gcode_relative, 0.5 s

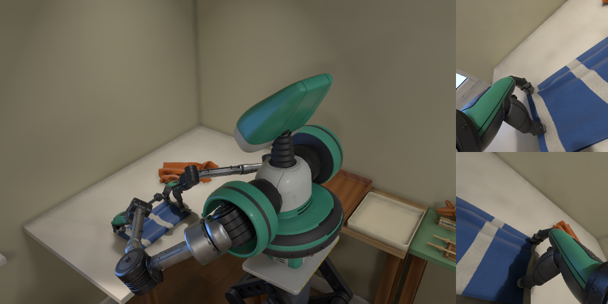R 569 -74 18, 4 -1 -100, 99 -13 4, 88, tips 15 -6 124, 24 96 125, 6 97 125, -10 40 66, -21 39 60. L 578 162 19, 4 0 -100, -100 0 -4, 80, tips 16 1 124, 24 -93 125, 7 -93 125, -10 -40 66, -21 -39 59. Base. Camera -424 848 1072, 52 -68 -51, -79 -61 0

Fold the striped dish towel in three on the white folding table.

T1 G91 G1 X-6.0 Y1.5 Z16.0 A0.0 B0.3 C1.0 S82.1
T1 M100 (thumb) 0.7 2.8 -0.2
T1 M100 (index) 0.0 0.6 0.0
T1 M100 (middle) 0.0 -0.8 0.0
T1 M100 (ring) 0.0 1.0 0.2
T2 G91 G1 X-9.7 Y1.0 Z13.8 A0.2 B0.6 C0.0 S83.3
T2 M100 (thumb) -1.1 -1.2 0.0
